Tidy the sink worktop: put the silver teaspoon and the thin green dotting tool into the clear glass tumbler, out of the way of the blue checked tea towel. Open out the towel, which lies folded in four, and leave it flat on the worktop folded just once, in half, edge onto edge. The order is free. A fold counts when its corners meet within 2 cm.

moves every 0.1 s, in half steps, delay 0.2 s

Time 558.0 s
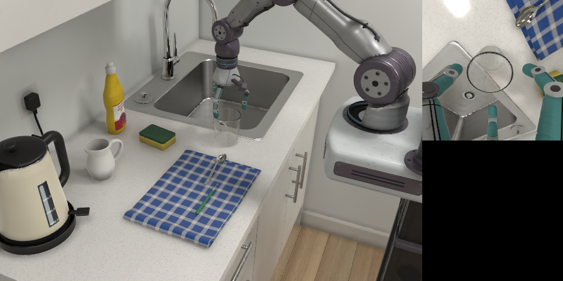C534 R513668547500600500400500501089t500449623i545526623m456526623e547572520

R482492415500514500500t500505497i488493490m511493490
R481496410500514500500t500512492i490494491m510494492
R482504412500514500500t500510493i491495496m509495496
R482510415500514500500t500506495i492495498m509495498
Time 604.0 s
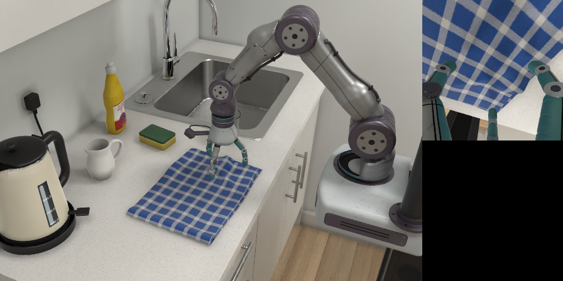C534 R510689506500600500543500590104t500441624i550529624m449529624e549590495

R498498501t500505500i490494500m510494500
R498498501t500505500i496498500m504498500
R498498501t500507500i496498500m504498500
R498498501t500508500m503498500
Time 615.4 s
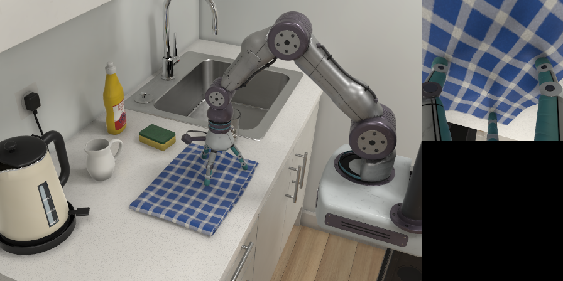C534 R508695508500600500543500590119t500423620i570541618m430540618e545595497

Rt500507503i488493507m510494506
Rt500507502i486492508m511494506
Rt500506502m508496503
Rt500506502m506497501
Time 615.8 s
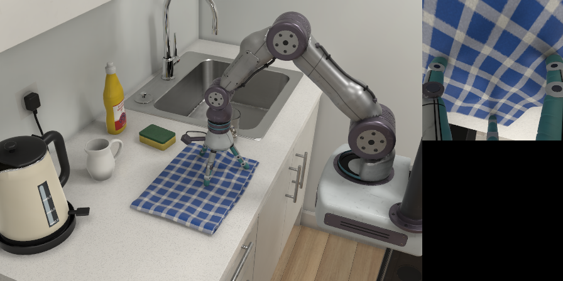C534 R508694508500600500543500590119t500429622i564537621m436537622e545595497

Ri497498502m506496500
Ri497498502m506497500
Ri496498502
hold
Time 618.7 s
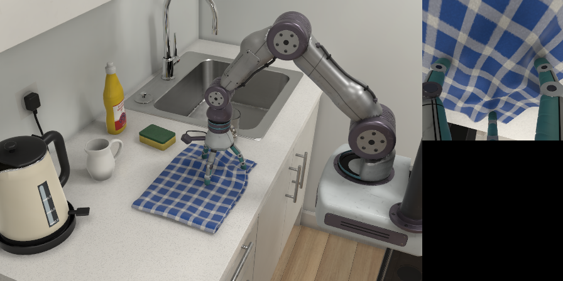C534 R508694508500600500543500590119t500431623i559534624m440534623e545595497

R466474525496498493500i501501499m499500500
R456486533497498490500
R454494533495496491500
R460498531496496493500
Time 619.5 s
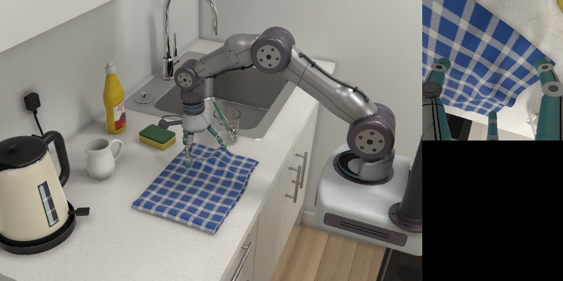C534 R494687517510599497540499592119t500432623i559534623m441534623e538605502

R503498501
R498500501
R487508500
R477516499
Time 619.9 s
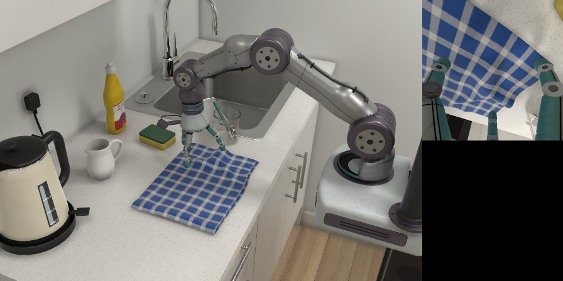C534 R493687517510599497540499592119t500432623i559534623m441534623e538606502

R479520500
R487522500
R496518502
R501516502
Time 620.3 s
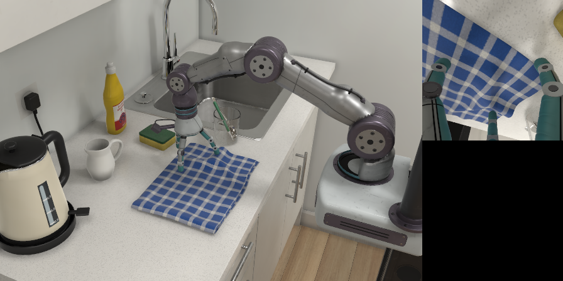C534 R489691517510599497540499592119t500432623i559534623m441534623e535611502

hold
hold
R503500501
hold
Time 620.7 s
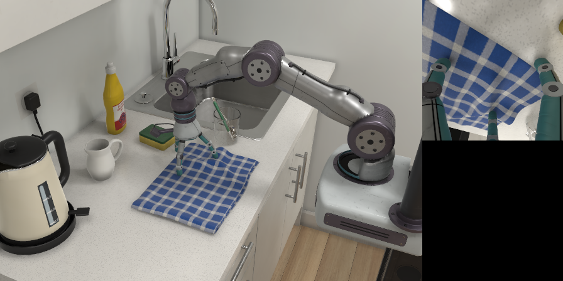C534 R489694517510599497540499592119t500432623i559534623m440534623e534614502

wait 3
R501492502497500495500
R501486502497500490500
R501486502496500488500
R503490501496500488500
R506496499497500490500
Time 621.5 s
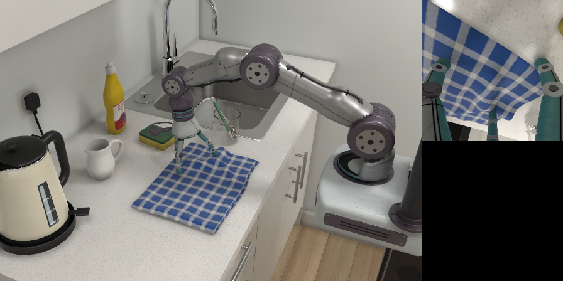C534 R488692517514599495540499592119t500432623i559534623m441534623e533616503

R512500496
R515498494
R518498495
R518498495
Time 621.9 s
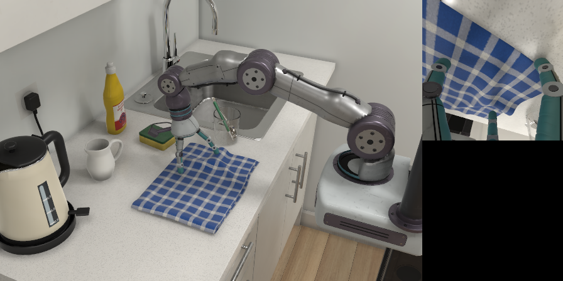C534 R490691516520598494540498592119t500432623i559534623m441534623e531619503

R516498496
R515500494
R513498495
R510498497
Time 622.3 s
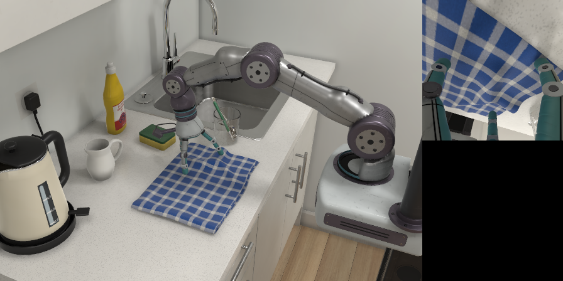C534 R493691515519598494540498592119t500432623i559534623m441534623e533615502

hold
hold
hold
R494496506
R483496511
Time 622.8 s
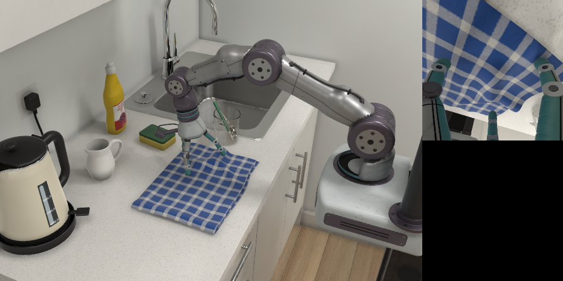C534 R494691515519598494540498592119t500432623i559534623m441534623e534613502

R477498512
R477500512
R488502507
R497504504
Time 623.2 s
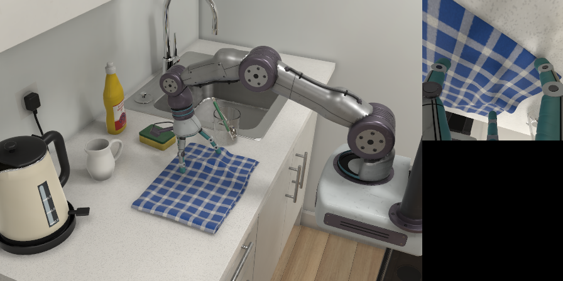C534 R489691517520598493540498592119t500432623i559534623m441534623e531620503

hold
R503500501
hold
hold
R506498499
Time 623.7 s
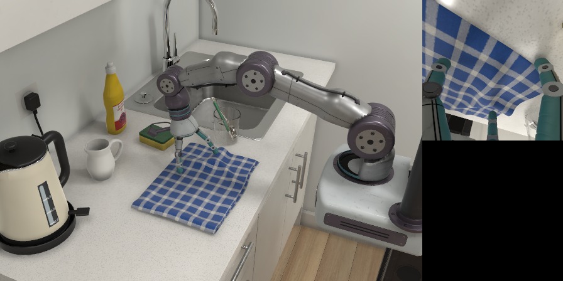C534 R489691517519598494540498592119t500432623i559534623m441534623e531621503

R512498496
R516500496
R516498496
R516498496
R515498494
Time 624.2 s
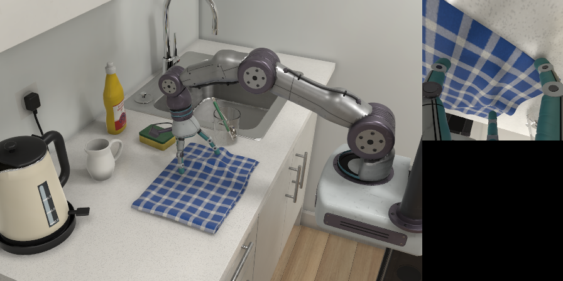C534 R490692516519598494540498592119t500432623i559534623m441534623e532618503

R515500494
R515498494
hold
hold
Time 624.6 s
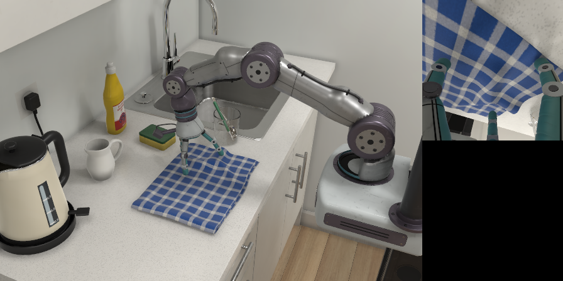C534 R493692515519598494540498592119t500432623i559534623m441534623e533614502

hold
R504500503
hold
R503500501
hold
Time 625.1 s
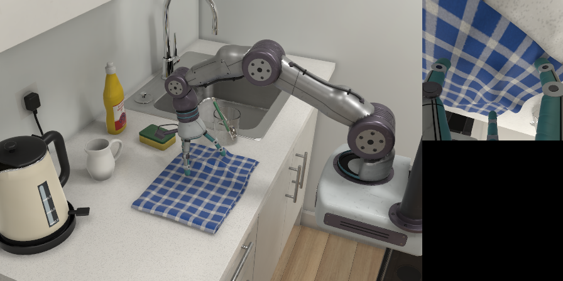C534 R494692515519598494540498592119t500432623i559534623m441534623e534613502

R503500501
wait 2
R506500499
R511500499
R512500498
R514500497
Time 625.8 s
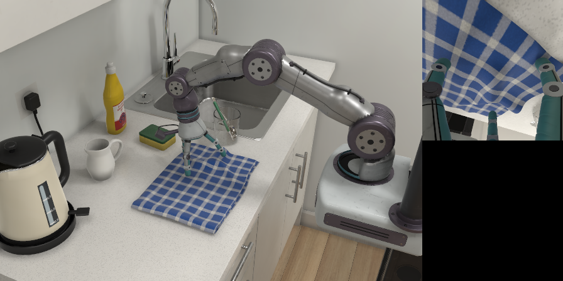C534 R494692514519598494540498592119t500432623i560535623m441534623e534613502

R514500497i499499501
R514498497
hold
Ri497498501
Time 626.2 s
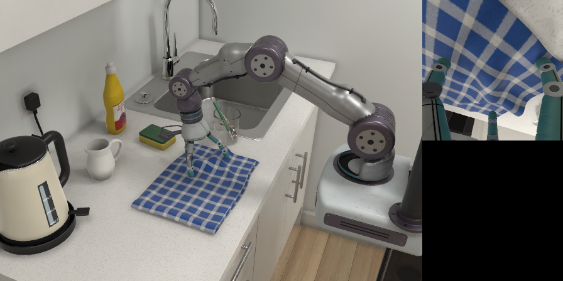C534 R497692513519598494540498592119t500432623i561535622m441534623e535610501

hold
Ri498499501
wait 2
R497500506
R490500510
R486500512
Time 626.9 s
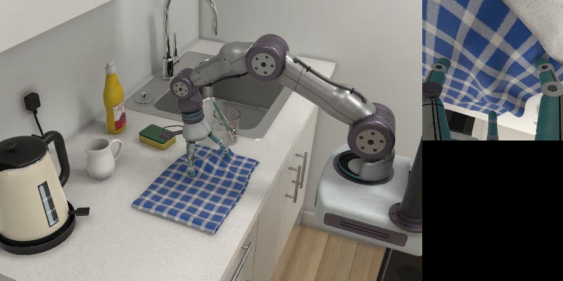C534 R497691513519598494540498592119t500431623i559534623m441534623e535610501

R486500512
R486502512
R485502510
R484502513
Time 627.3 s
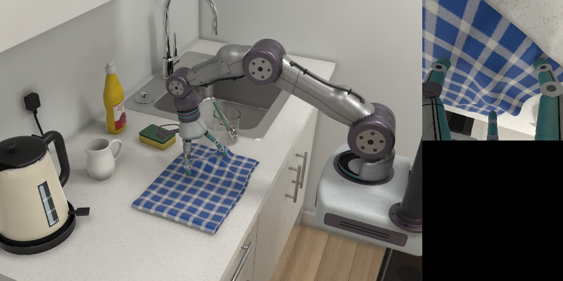C534 R494692515519598494540498592119t500431623i558534624m441534623e533614502

R486500512i501501499
R493500508i502501499
hold
R502500504i503502499
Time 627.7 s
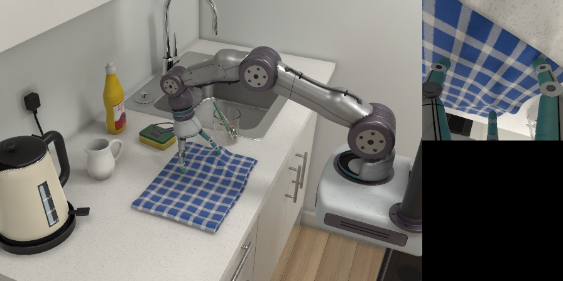C534 R490692517519598494540498592119t500431623i557533624m441534623e532618503

hold
hold
Ri502501499
R504500503
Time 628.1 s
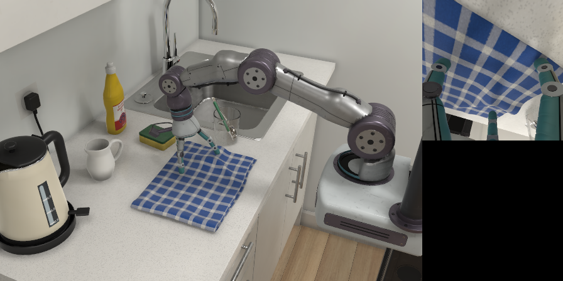C534 R490692517519598494540498592119t500432623i560534623m441534623e531619503

R504496503500498500500
R506478499498486505500
R508460494498470510500
R510460490495454512500i499499500
R511472492494444510500
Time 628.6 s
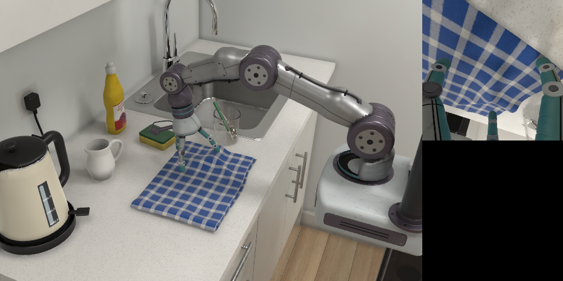C534 R490689517517598494533500594119t500432623i561535623m441534623e532617503

R510484493493438508500
R508492494493436508500
R508494494495436507500
R510494493496438509500
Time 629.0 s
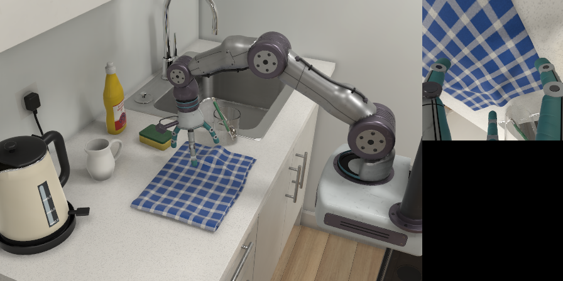C534 R491684515512599496492505600119t500432623i559534623m441534623e536608501

R510496493496438509500
R510496493497436506500
R508496494497436506500
R508496494497436506500
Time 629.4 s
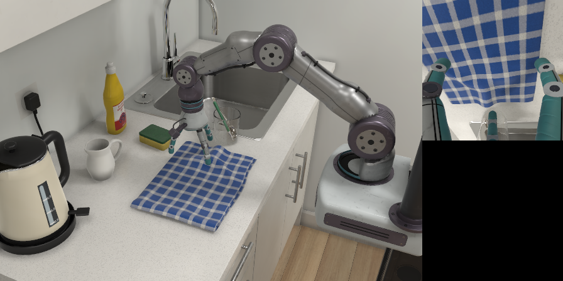C534 R493683513507600498443506582119t500432623i559534623m441534623e540602499

R511496494498436505500
R509496495498436505500
R508496498498436505500
R508498498498438505500
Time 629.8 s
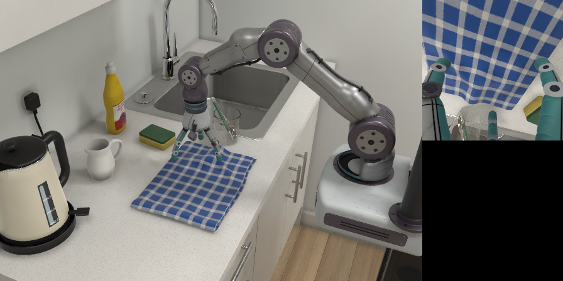C534 R494682512504600499414504552119t500432623i559534623m441534623e541600498

R509500500500438504500
R509500500499436503500
R508500502499436503500
R509500504498436501500
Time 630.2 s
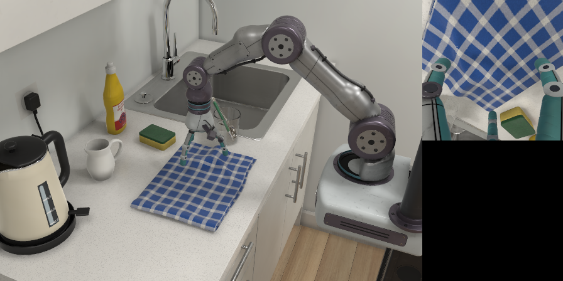C534 R495682511501600500400501508119t500432623i559534623m441534623e543597497

R508500507500436500500
R508502507500436500500
R508504507500436500500
R506504508500436500500
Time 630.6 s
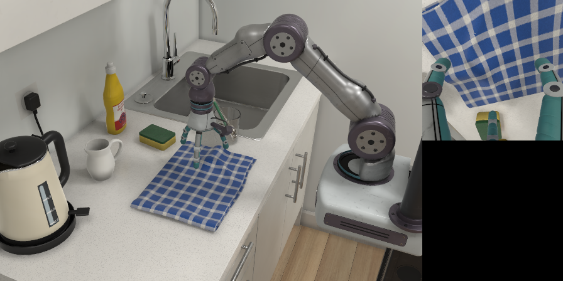C534 R496683512500600500408500461119t500432623i559534623m441534623e544596497

R506502508500436500500
R506502506500436500500
R507502505500438500500
R508504507500444500500
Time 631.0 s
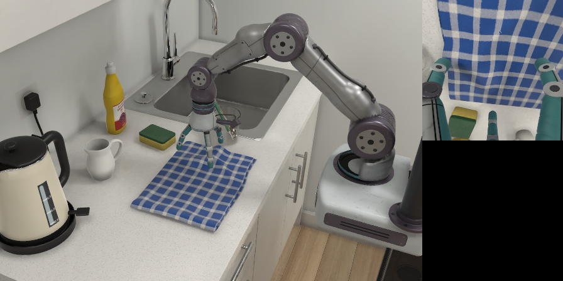C534 R498684513500600500436500423119t500432623i559534623m441534623e544596498

R506502506500466500500
R504500503500488500500
hold
hold
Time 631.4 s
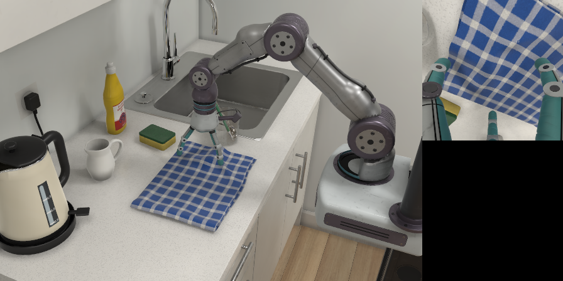C534 R498684514500600500464500407119t500432623i559534623m441534623e545596499

Rt500503501i499500500m499501499
Ri493496502m506497502
Ri493496503m507496503
Rt500501500i493496503m507496503
Ri493496502m507496502
Ri493496502m507496502
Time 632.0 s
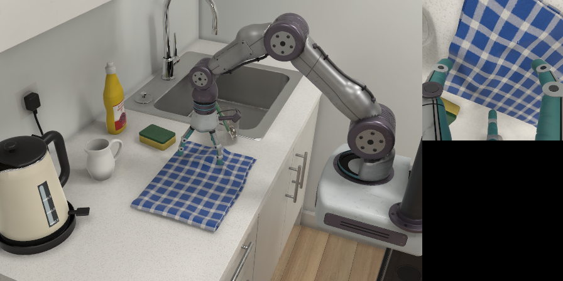C534 R498684514500600500464500407114t500434624i554531625m445532625e545596499

Ri493496502m507496502
Ri493496501m507496501
Ri493496501m507496501
Ri493496501m507496501
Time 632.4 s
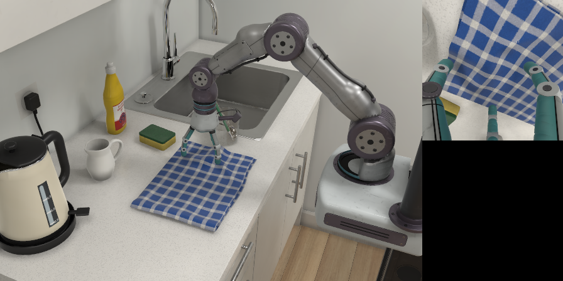C534 R498684514500600500464500407102t500435623i546527627m453527627e545596499

Rt500499500i493496501m507496501
Rt500498499i493496500m507496500
Rt500503500i503502499m497502499
Ri493496500m507496500
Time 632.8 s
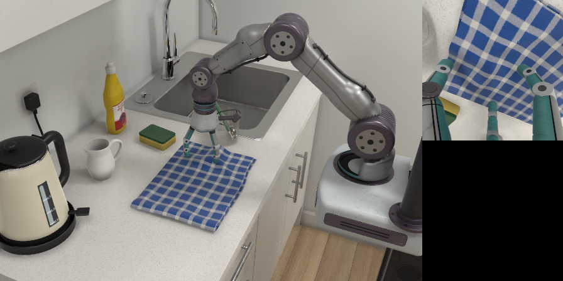C534 R498684514500600500464500407091t500434623i539523628m460523628e545596499

Rt500505500i493496500m507496500
Ri493496500m507496500
Rt500501500i493496500m507496500
Rt500499500i493496499m507496499
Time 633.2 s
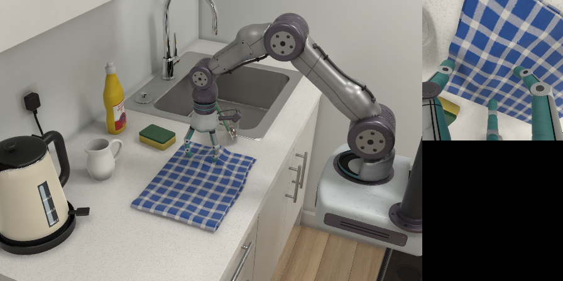C534 R498684514500600500464500407078t500438623i532518628m467519628e545596499

Ri493496499m507496499
Rt500499500i493496499m507496499
Rt500499500i493496499m507496499
Ri493496498m507496498
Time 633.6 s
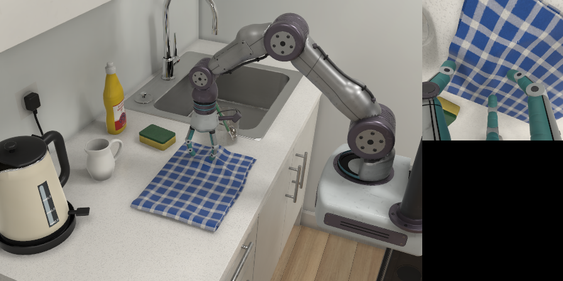C534 R498684514500600500464500407068t500438623i525515627m474515628e545596499

Rm506497498
Ri496498498m504498498
Ri497498498m503498498
R503500501m503498498
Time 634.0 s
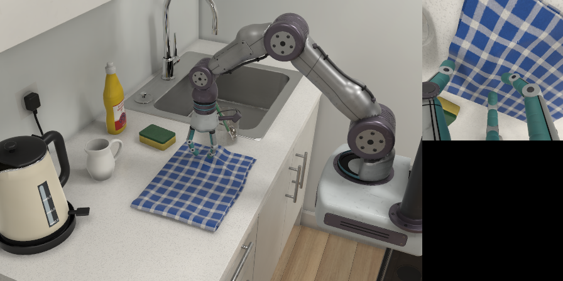C534 R498684514500600500464500407057t500437623i518510626m481511626e545596499

R505508502i498499499
R509518504m502499499
R510524506
R509524504
R509522504
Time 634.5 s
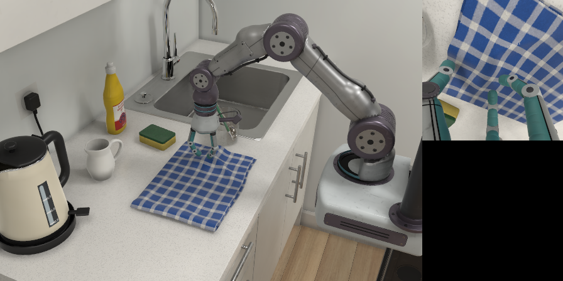C534 R499686514500600500463500407051t500437623i515509624m485508623e544597499

R509520504501500502500
hold
hold
hold
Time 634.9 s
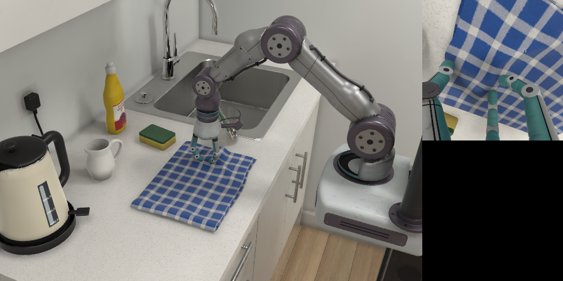C534 R500691515500600500464500407051t500437623i514508624m486508623e543598500

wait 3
R503500501
R503502501
hold
R501502502
hold
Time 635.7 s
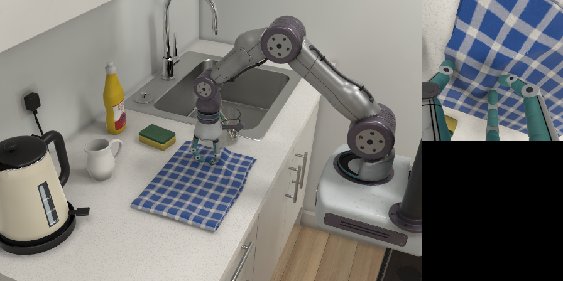C534 R501692515500600500464500407051t500437623i514508624m486508623e543598500

R503502501
hold
hold
hold
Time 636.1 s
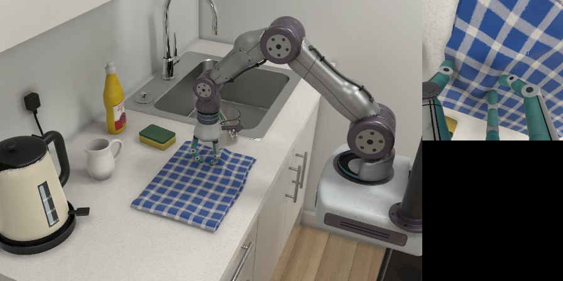C534 R501693515500600500464500407051t500437623i514508624m486508623e543599500

R503502501
R503506501
R501506502
R501506502499500498500
hold
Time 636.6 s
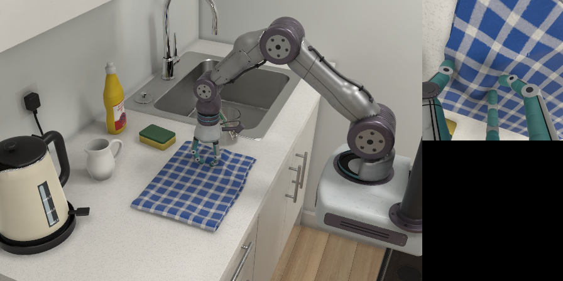C534 R501693515500600500464500407051t500437623i514508624m486508623e543599500

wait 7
R503500501
hold
hold
Rt500508501
Rt500512502
Rt500512502
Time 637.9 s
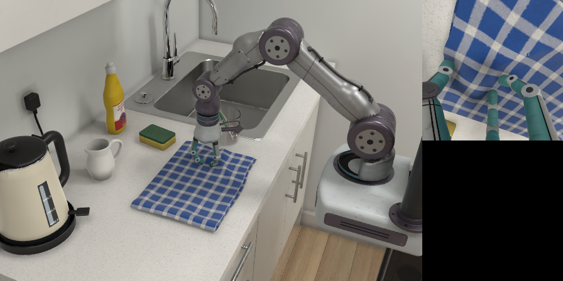C534 R501693515500600500464500407051t500437623i514508624m486508623e542599501

R501502502t500512502
Rt500512501
hold
R503504501t500509500
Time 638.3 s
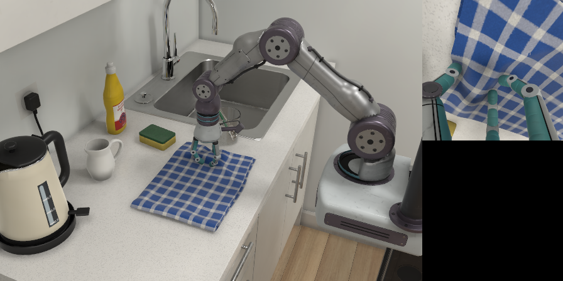C534 R500693515500600500463500407043t500448625i514508624m486508623e542599501

Rt500508500
Rt500508499
Rt500507499
Rt500507499
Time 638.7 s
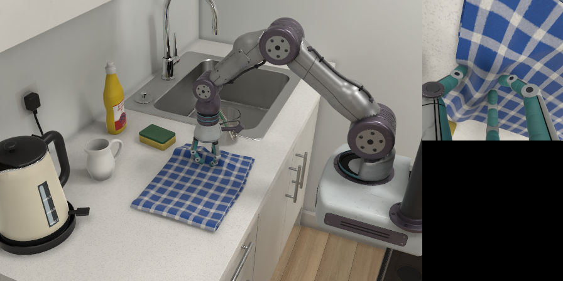C534 R501693515500600500464500407038t500456624i514508624m486508623e542599501

hold
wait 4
Rt500506501
hold
Rt500507501
